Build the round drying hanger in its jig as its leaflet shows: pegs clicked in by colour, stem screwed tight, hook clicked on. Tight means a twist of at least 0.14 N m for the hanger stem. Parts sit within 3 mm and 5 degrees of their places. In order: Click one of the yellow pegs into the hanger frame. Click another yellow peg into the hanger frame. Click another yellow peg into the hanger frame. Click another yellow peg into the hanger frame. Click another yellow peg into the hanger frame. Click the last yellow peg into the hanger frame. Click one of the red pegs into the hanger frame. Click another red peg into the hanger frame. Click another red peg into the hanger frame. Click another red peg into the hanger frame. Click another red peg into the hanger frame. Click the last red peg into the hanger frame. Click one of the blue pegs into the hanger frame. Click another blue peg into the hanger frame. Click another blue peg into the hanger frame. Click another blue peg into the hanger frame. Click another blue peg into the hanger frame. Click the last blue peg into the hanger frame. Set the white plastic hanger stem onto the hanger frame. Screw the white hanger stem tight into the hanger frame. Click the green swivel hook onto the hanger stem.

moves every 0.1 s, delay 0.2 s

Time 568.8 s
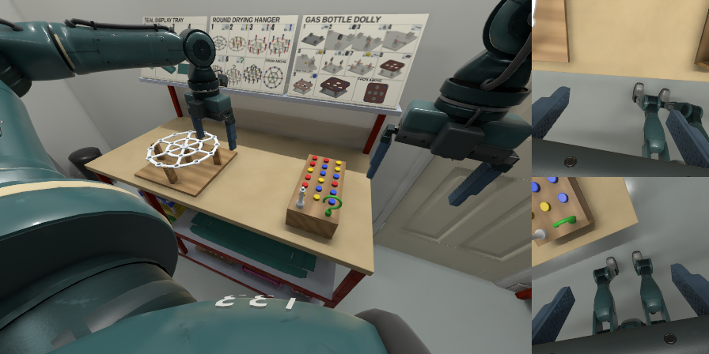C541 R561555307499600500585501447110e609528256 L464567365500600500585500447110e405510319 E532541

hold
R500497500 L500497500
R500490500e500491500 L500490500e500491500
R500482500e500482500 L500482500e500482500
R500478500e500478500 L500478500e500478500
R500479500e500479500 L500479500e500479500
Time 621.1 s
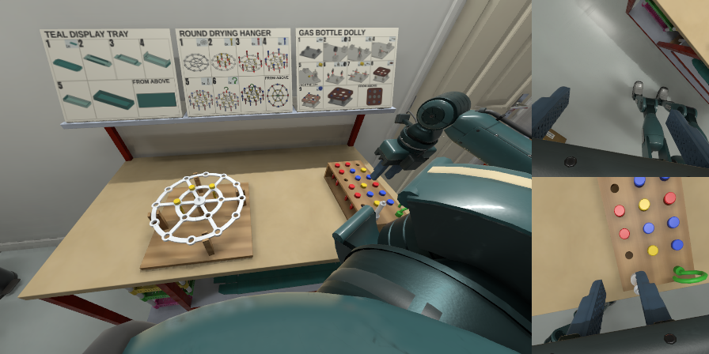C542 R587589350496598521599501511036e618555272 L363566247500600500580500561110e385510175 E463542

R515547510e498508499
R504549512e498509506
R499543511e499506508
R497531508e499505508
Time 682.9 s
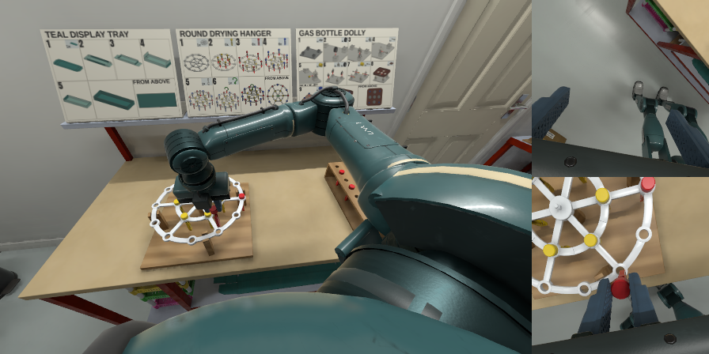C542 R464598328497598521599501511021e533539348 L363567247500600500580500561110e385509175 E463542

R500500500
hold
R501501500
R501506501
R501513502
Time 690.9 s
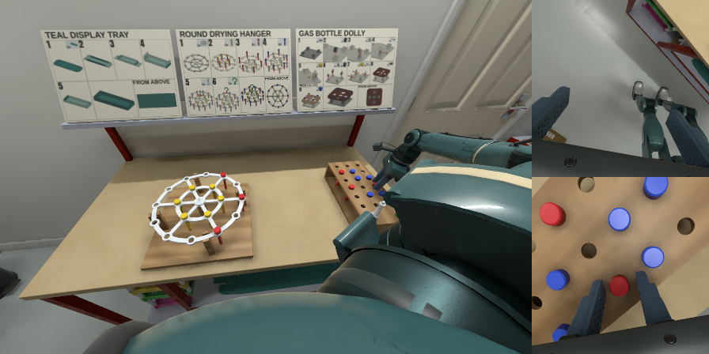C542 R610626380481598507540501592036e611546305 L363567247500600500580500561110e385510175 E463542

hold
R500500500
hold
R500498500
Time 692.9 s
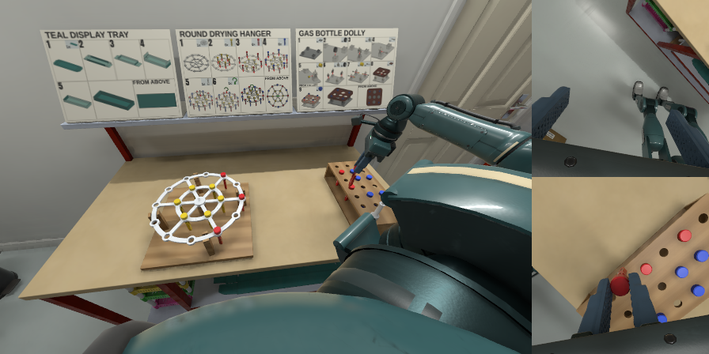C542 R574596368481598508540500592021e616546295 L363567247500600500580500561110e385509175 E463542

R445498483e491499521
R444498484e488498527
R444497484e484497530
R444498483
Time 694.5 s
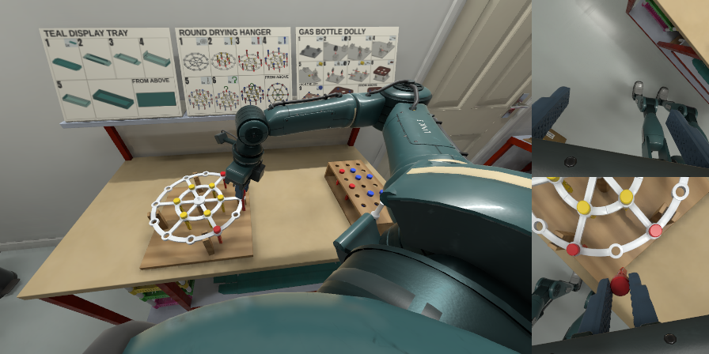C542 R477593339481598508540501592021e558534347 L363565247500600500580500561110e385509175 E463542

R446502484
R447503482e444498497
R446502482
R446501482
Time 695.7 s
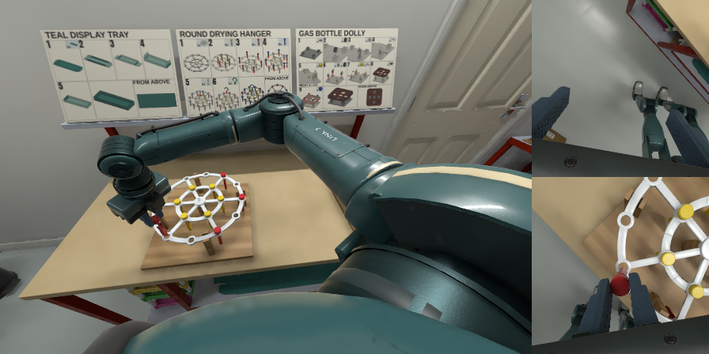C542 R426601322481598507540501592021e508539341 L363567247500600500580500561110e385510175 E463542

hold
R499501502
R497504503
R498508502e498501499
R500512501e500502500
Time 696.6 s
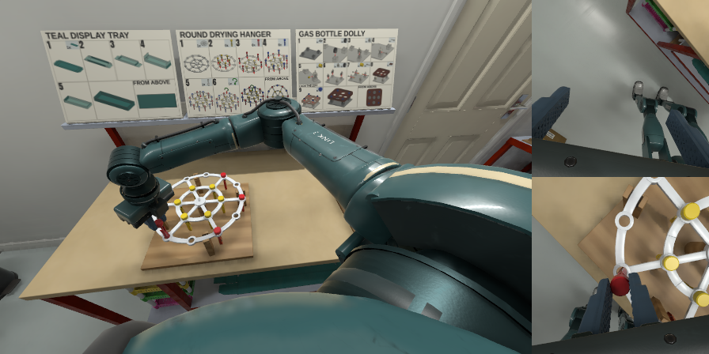C542 R426609323481598507540501592021e507543340 L363567247500600500580500561110e385510175 E463542

R502525500
R502524501
R502522501
R502518501
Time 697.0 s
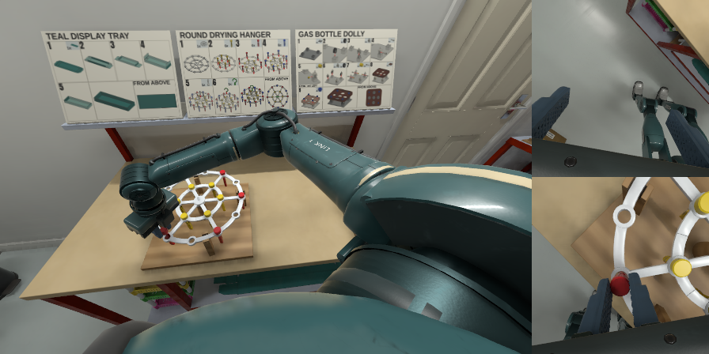C542 R426618323480598508540501592021e507548340 L363567247500600500580500561110e385510176 E463542

R502512501
hold
hold
hold
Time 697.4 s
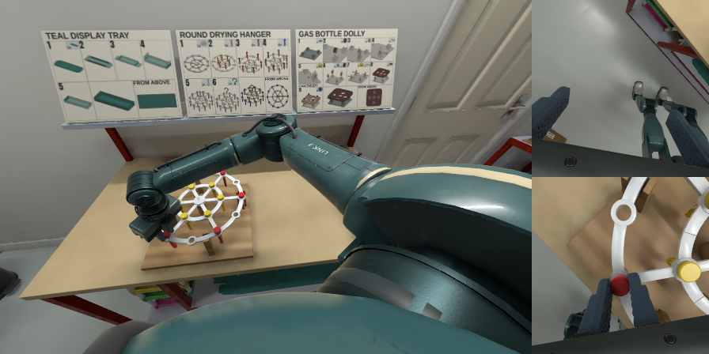C542 R426621323480598508540501592021e507550340 L363567247500600500580500561110e385510176 E463542

R502505501
hold
R502506501
R502508501
R502510501
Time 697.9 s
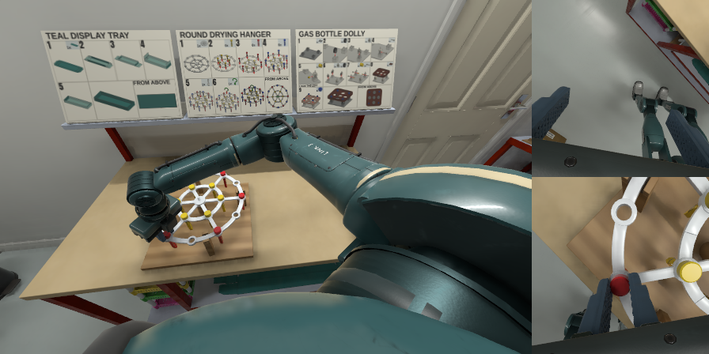C542 R426621323480598508540501592021e507550340 L363567247500600500580500561110e385510175 E463542

R502510501
hold
R502508501
R502505501
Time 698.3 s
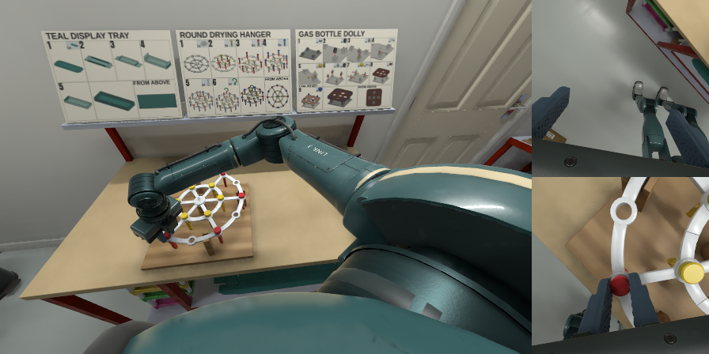C542 R426623323480598508540501592021e506551340 L363567247500600500580500561110e385510176 E463542

R502500501e501497501
R502496501e500494501
hold
hold
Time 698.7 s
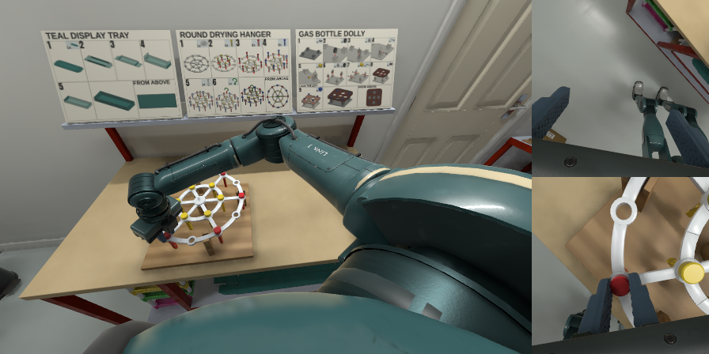C542 R426622323480598507540502592021e507549340 L363567247500600500580500561110e385510175 E463542

hold
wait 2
R501500502501500499514
R501500502501500499511
hold
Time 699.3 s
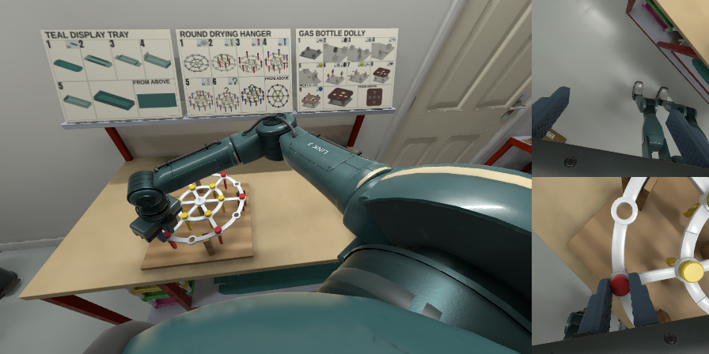C542 R426621323480598507540502592021e507549340 L363567247500600500580500561110e385510175 E463542

hold
R500498500
R500491500
R499481500500500500504
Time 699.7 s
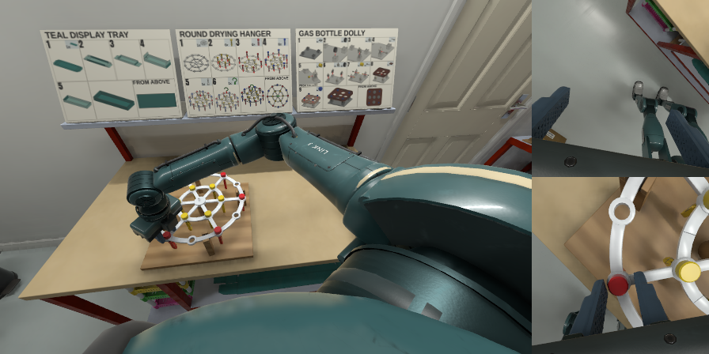C542 R426622323481598507540501592032e507549340 L363567247500600500580500561110e385510175 E463542

R499471500
R499465500
R500470500
R501477501
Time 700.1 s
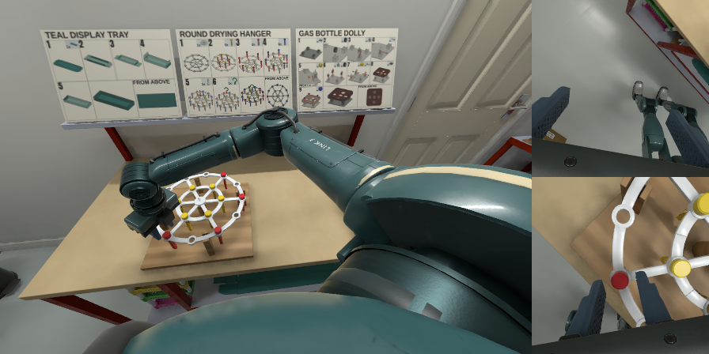C542 R426614324481598508540501592036e507545340 L363567247500600500580500561110e385510175 E463542

R501488500
hold
hold
hold
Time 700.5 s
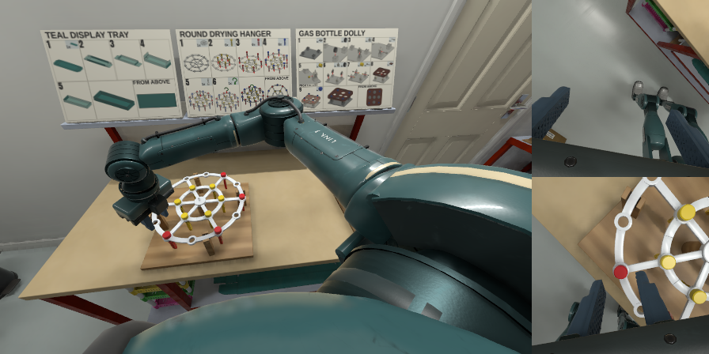C542 R426604324481598508540501592036e508541341 L363567247500600500580500561110e385510175 E463542

B502502500
B508509500
B517518500
B523524500
B525526500
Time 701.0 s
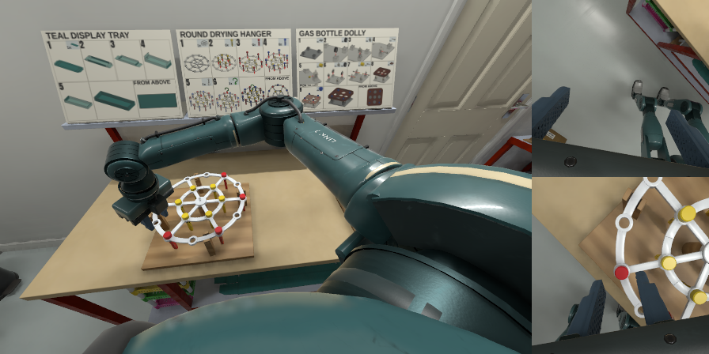C542 R426604324480598508540501592036e507541341 L363566247500600500580500561110e384510175 E463542

B522523500
B515516500
B506507500
hold
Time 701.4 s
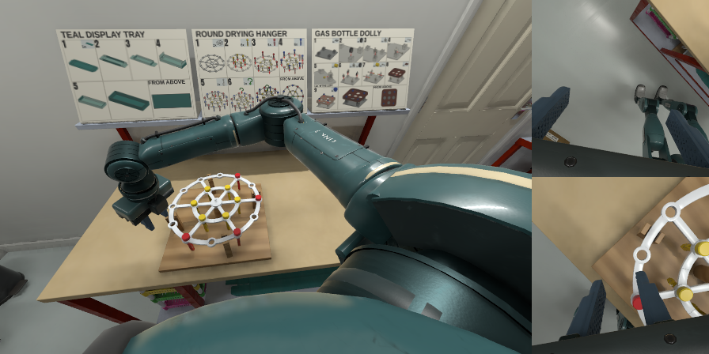C542 R427604324481598508540501592036e509541341 L363567247500600500580500561110e385510175 E463542

hold
hold
hold
hold
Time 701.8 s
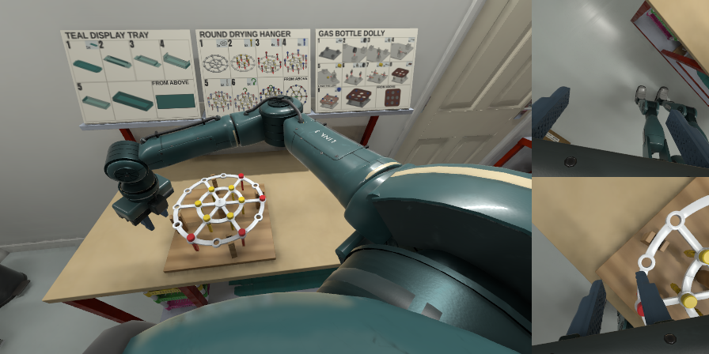C542 R426604324481598508540501592036e508541341 L363567247500600500580500561110e384510175 E463542

hold
hold
R499491500
R499480500500501500500
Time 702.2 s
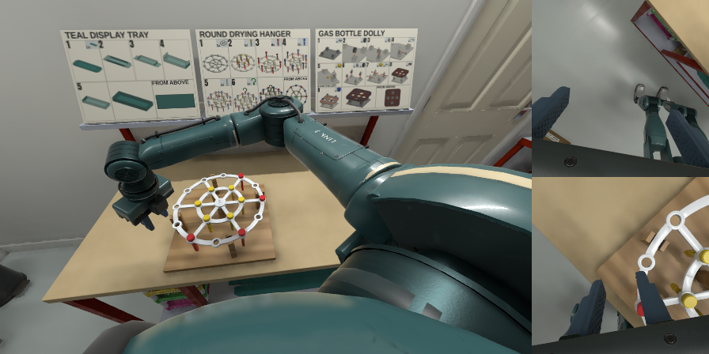C542 R426604324481598508540501592036e508541341 L363567247500600500580500561110e385510175 E463542

R502465500500504500500
R507455500500506500500
R518454504500507500500
R530460507500507500500e527476508
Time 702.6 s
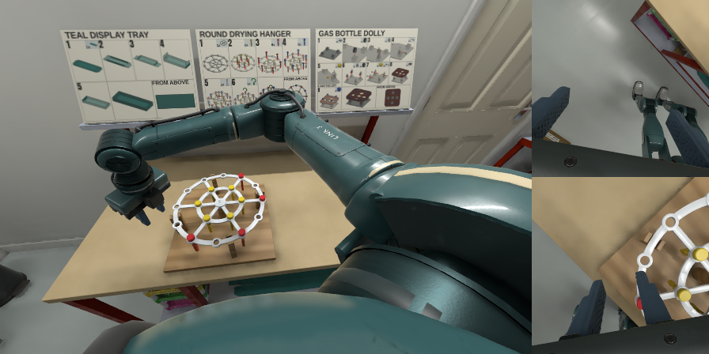C542 R427596324481598508542501591036e509537341 L363567247500600500580500561110e385510175 E463542

R543474511500507500500
R552488514500507500500
R555497515499508499500
R555499515499508499500
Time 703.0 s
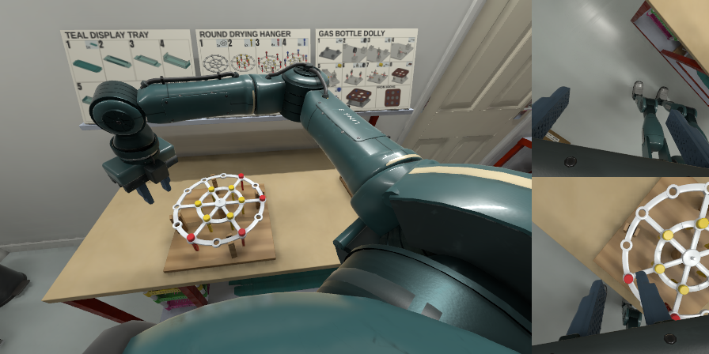C542 R439579326481598510551501586036e520528344 L363567247500600500580500561110e385510175 E463542

R555501515500507499500e557501504
R555501514500507499500
R556501514500507499500
R556501514500507500500
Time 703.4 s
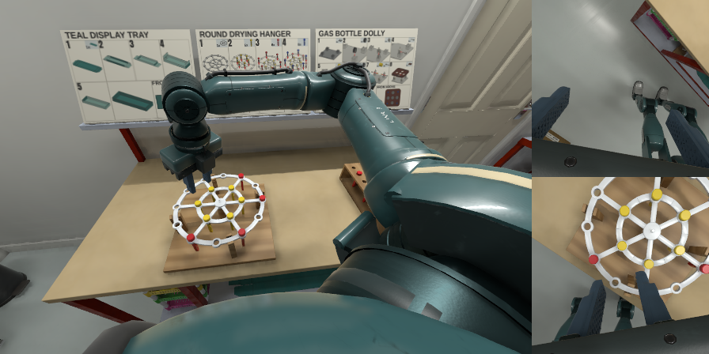C542 R462578333483598512560501580036e543529348 L363567247500600500580500561110e385510175 E463542

R555501514500507500500
R555500514500507499500
R554500514500507499500
R555500514500507499500
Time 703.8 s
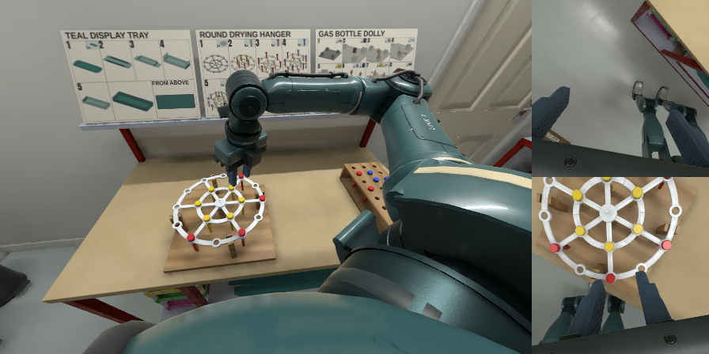C542 R486578338484598514569501573036e568532344 L363567247500600500580500561110e385510175 E463542

R557500514499507499500
R556499513499507500500
R555499513500507500500
R554500513500507499500
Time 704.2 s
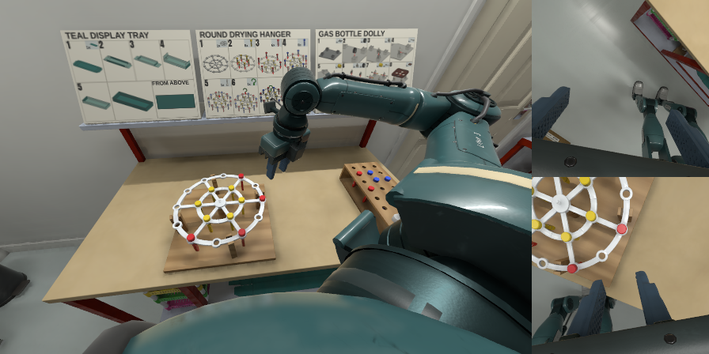C542 R510578344486598515576501565036e591537331 L363567247500600500580500561110e385510175 E463542

R554501514500507499500e529515459
R554501514500508499500e524516461
R555501513500508499500e520515462
R556501513500507500500
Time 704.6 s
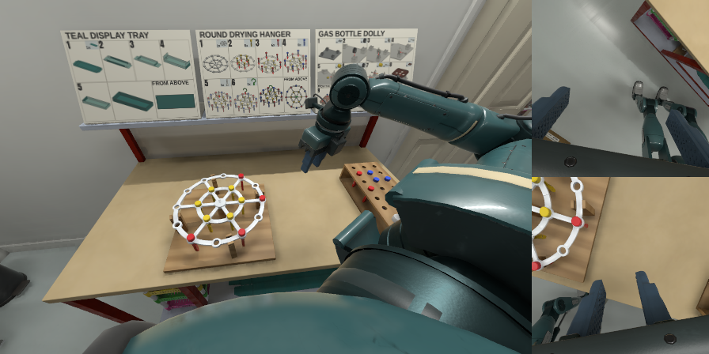C542 R533578350487598516582501557036e607542313 L363567247500600500580500561110e385510175 E463542

R555502513500507500500
R555501513501507499500
R556501513500507499500e507508475
R556500514500507499500e504508482
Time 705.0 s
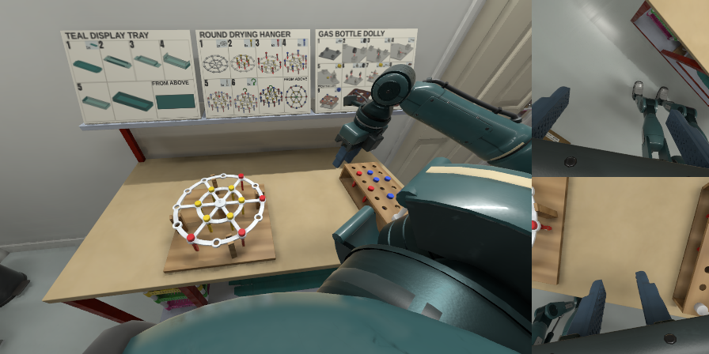C542 R560579356489598518588502547036e616549293 L363567247500600500580500561110e385510175 E463542

R556500514500508499500
R555500514500508500500
R554506515500507500500
R551515516501507499500e501502494
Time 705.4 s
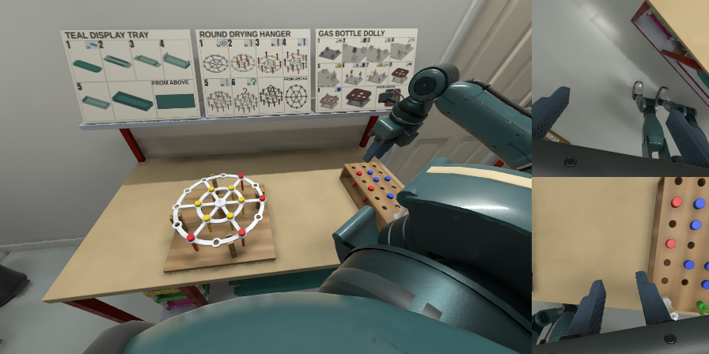C542 R581579361491598519592501538036e617550287 L363567247500600500580500561110e385510175 E463542

R536531515501507499500e500505497
R522546514500507499500e500505497
R510553513500507499500e499505501
R504556512501508500500e498506506
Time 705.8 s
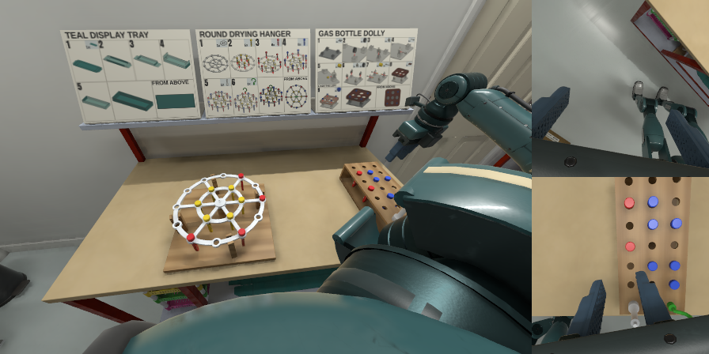C542 R602586367493598519596501528036e618551285 L363567247500600500580500561110e385510175 E463542

R500551511501508500500
R498545510501507500500
R497533508501505500500
R498521505500504500500
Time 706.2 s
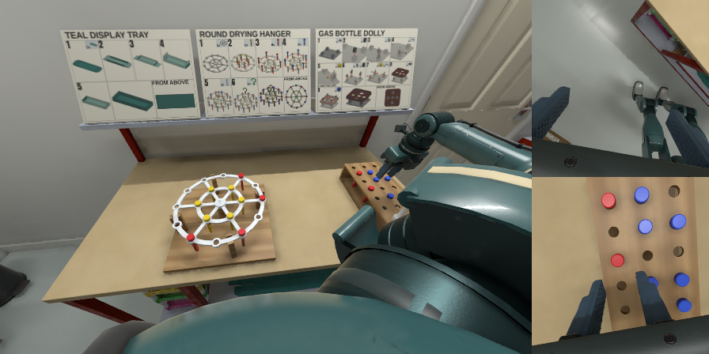C542 R605608372495598520598501517036e617553286 L363567247500600500580500561110e385510175 E463542

R498510503
R498503501500501500500
R499500500
hold
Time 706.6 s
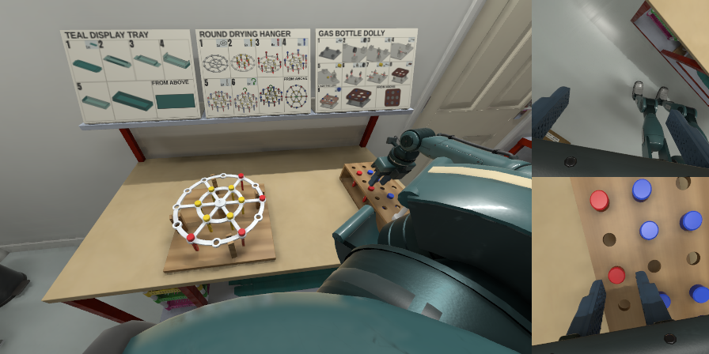C542 R604619374497598520599501511036e616553290 L363567247500600500580500561110e385510175 E463542

R500501500
R499510502
R498519504e498503506
R498518505e497505507
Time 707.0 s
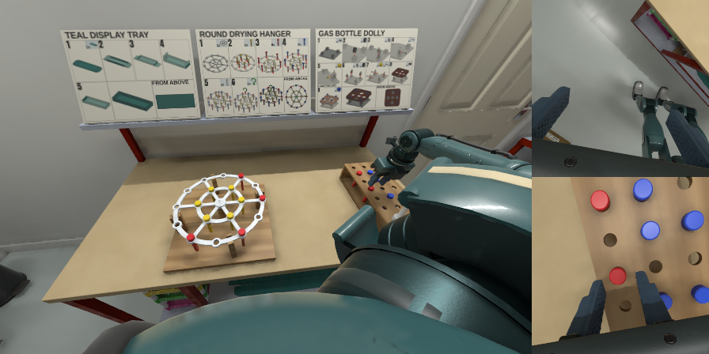C542 R604620375497598520599501511036e616553291 L363567247500600500580500561110e385510175 E463542

R498511503e498503505
R499505501
hold
hold
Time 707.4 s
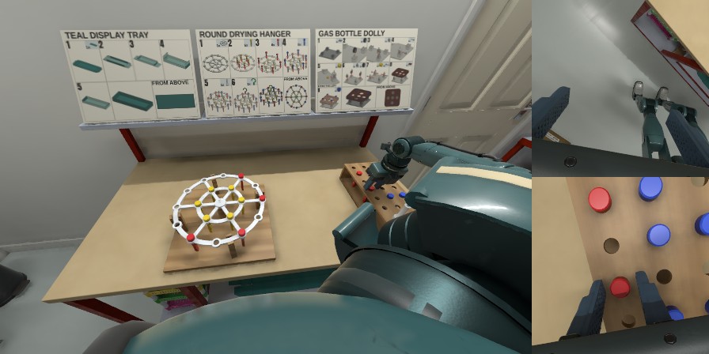C542 R603626376497598520599501511036e615554293 L363567247500600500580500561110e385509175 E463542

R500500500500500500465
hold
hold
hold
R500498500
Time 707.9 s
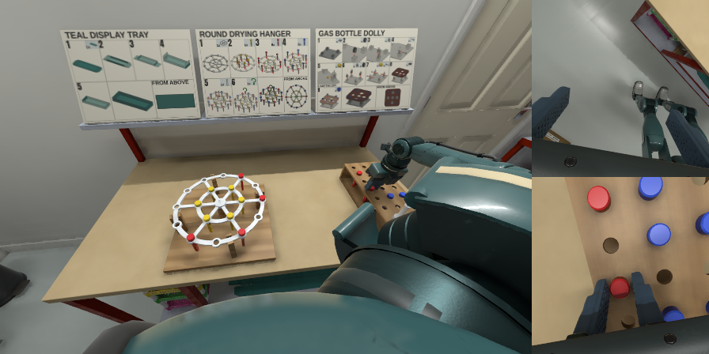C542 R604626376497598520599501511022e615554293 L363567247500600500580500561110e385510175 E463542

R500490500
R500479500
R500467500
R499458501
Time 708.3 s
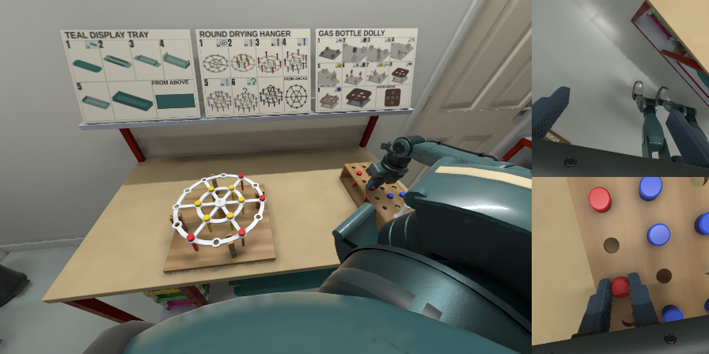C542 R603624376497598520599501511021e616554292 L363567247500600500580500561110e385510175 E463542

R499454501500500500500e501498497
R495455501e500498501
R479463498e499499504
R461475495
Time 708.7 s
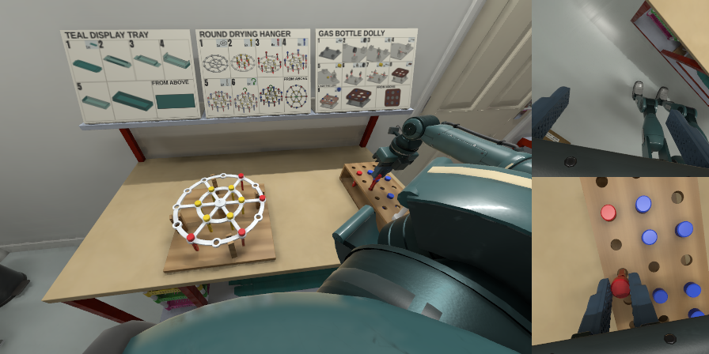C542 R603605376497598521599501511021e616552291 L363567247500600500580500561110e385509175 E463542

R448487494
R442496492
R441500490
R443500489e493495520
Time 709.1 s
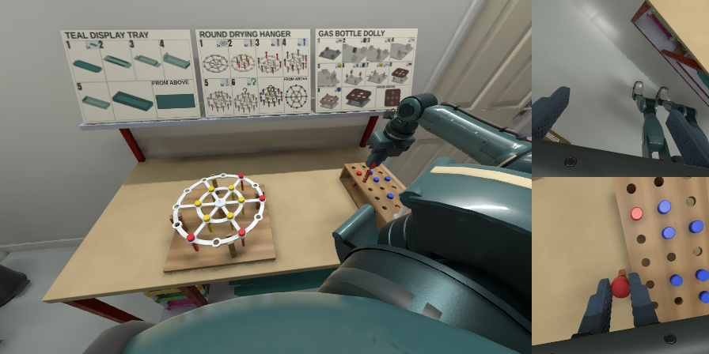C542 R589596375497598521599501511021e616551293 L363567247500600500580500561110e385510175 E463542

R443500491e491496524
R442500493
R443500494
R443501494
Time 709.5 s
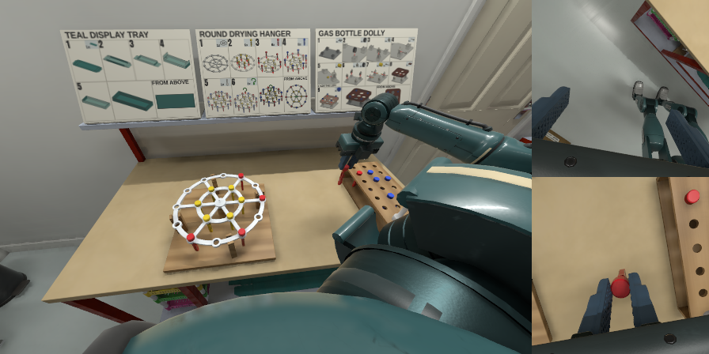C542 R564595371497598521599500511021e613548302 L363567247500600500580500561110e385509175 E463542

R443501493
R442502492
R442501492
R444500492e462486536
